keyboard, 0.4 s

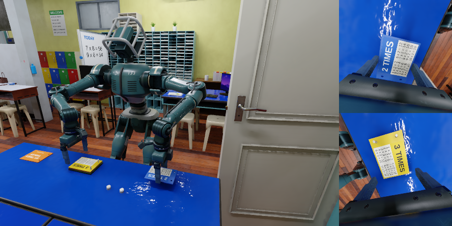R -449 477 713, 0 100 0, -27 0 -96, 104. L -27 488 604, 0 100 0, 26 0 97, 89. Base. Camera 540, 0 33 94, 100 -1 0

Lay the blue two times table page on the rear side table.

R> d27 f13 s8 L> d55 f9 s14 x5
